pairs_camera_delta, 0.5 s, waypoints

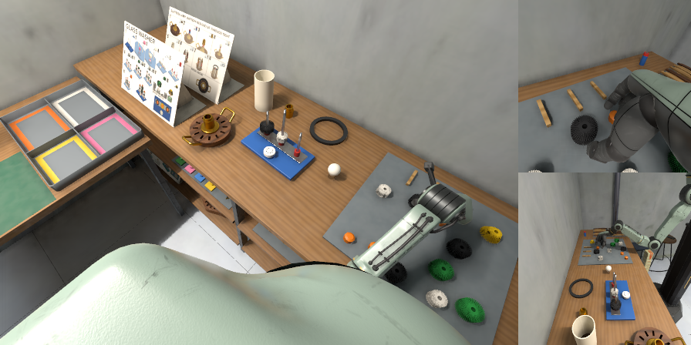R 540 100 763, 5 17 98, 99 9 -7, 46, tips 19 12 148, 20 100 150, 8 53 90, -13 48 79. Base. Camera 767, 0 -57 -82

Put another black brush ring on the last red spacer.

position x=+6 y=-3 z=+56 rotation rx=-0.1 ry=-0.1 rz=+0.0 grip=-9 thumb thumb_x=+0 thumb_y=+7 thumb_z=+0 index index_x=+0 index_y=-6 index_z=+0 middle middle_x=+0 middle_y=-1 middle_z=+0 ring ring_x=+0 ring_y=+0 ring_z=-1 | base forward=+0 left=+0 turn_left=+0.0
